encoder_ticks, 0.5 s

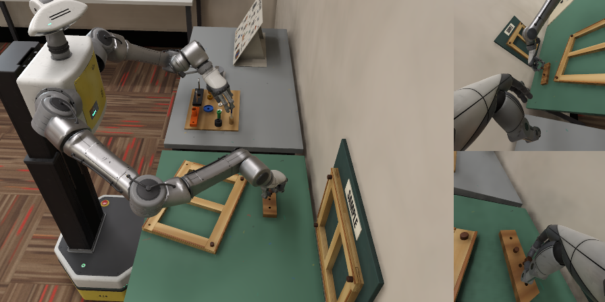R joints 58 44 -55 76 73 -52 -3, 788 -212 56, 0 0 -100, 75 66 0, 1, tips 18 39 122, 19 65 123, 7 48 70, -11 45 62. L joints 43 41 -34 133 42 -85 16, 596 113 219, 30 7 -95, -62 78 -14, 63, tips 12 -11 134, 26 -91 136, 7 -90 135, -11 -43 71. Torso joints 730. Base. Camera 656 -1121 1137, -3 72 -69, 100 4 1
2702,2544,1421,2913,2873,1461,2011,1,18,39,122,19,65,123,7,48,70,-11,45,62,2532,2518,1660,3558,2523,1080,2234,63,12,-11,134,26,-91,136,7,-90,135,-11,-43,71,730,0,0,2048

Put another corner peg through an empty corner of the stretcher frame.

2666,2614,1440,3034,2901,1442,1991,0,18,44,120,20,61,122,7,48,69,-11,45,62,2533,2518,1660,3559,2522,1079,2234,64,12,-12,133,26,-91,136,7,-91,135,-11,-44,71,730,0,0,2048
